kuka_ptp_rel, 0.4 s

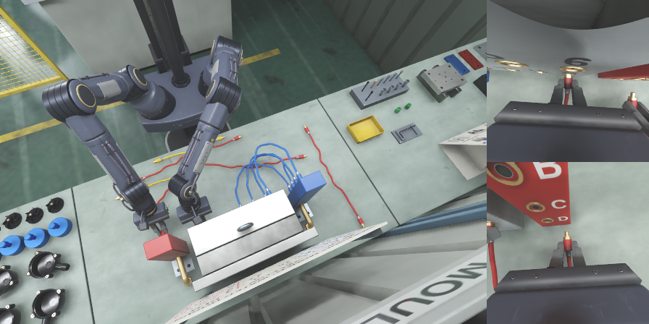R joints 4 42 -9 98 -42 9 26, 595 -283 53, 50 0 -86, -1 -100 -1, 15. L joints -28 76 14 53 -57 52 62, 633 -136 67, 43 0 -90, 0 -100 0, 15. Torso joints 510. Base. Camera 819 -55 1019, -35 16 -92, 39 92 1

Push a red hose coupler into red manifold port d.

R: PTP_REL {A1 -0.05, A2 -0.03, A3 -0.06, A4 0.05, A5 -0.01, A6 -0.04, A7 0.03}
R: GRIP(0.2)
L: PTP_REL {A1 0.04, A2 0.11, A3 0.06, A4 -0.21, A5 0.06, A6 0.12, A7 -0.28}
L: GRIP(26.2)
SET_base({forward -0.4, left 0.2, turn_left -0.01})
